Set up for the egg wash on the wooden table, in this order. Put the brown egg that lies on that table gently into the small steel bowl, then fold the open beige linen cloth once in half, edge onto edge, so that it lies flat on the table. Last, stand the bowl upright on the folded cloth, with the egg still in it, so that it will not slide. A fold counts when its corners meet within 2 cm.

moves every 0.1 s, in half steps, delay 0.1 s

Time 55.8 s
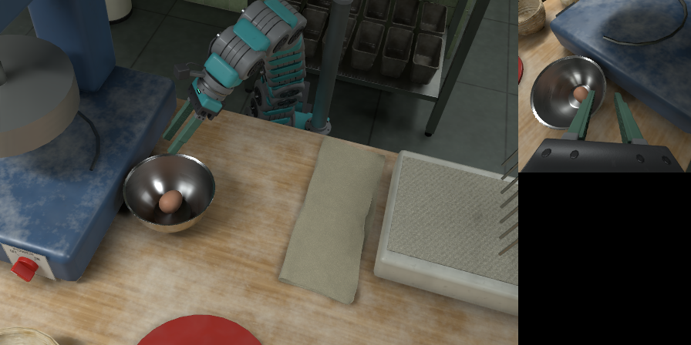C551 R464722447444577470468513594036e522702514

R475540490
R476536489502498499500
R480528494
R485518495
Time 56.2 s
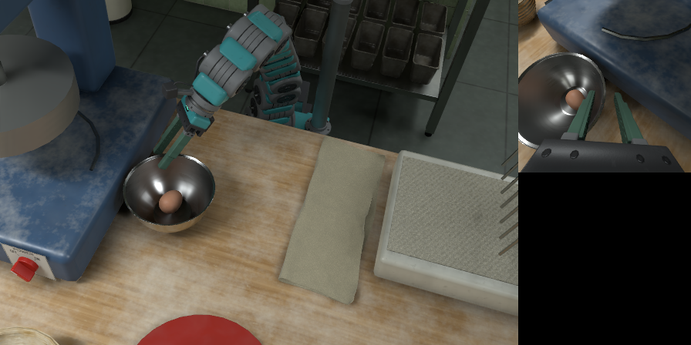C551 R459731445445578472467511594036e516703515

R492508498
hold
hold
hold
hold
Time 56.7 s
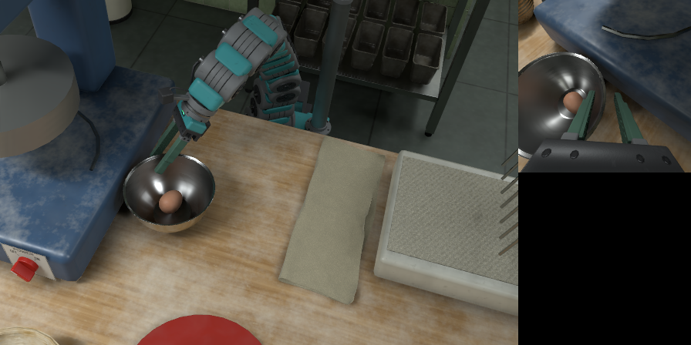C551 R458733444445578471467511594036e514703516

R498498501500500500464
hold
hold
R498498504
hold
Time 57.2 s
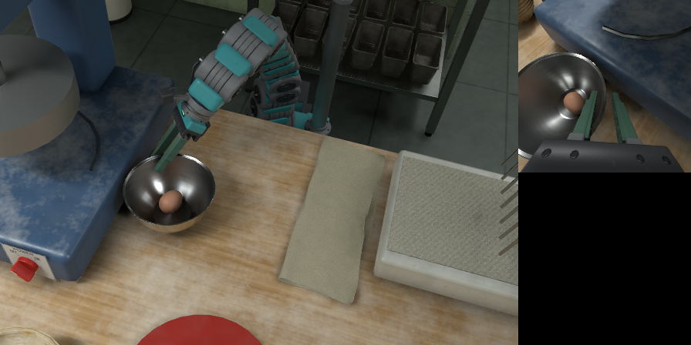C551 R458733444445578472467511594022e514703515

hold
hold
hold
hold
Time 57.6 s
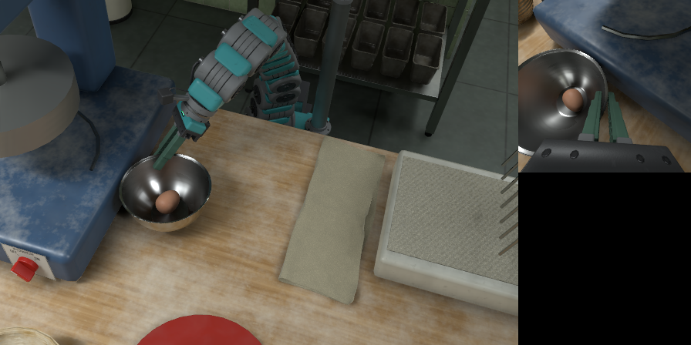C551 R457733444445578472467511594011e514703515

hold
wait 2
R499496503
hold
hold
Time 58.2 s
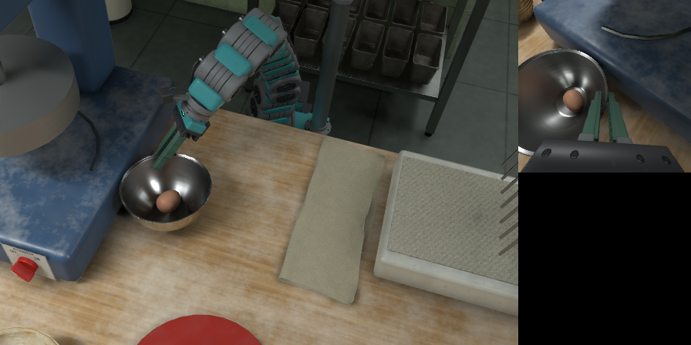C551 R457733444445578472467510594011e514703515

hold
R499486503
R505474504
R519464500
R537462498498496501500e544508468
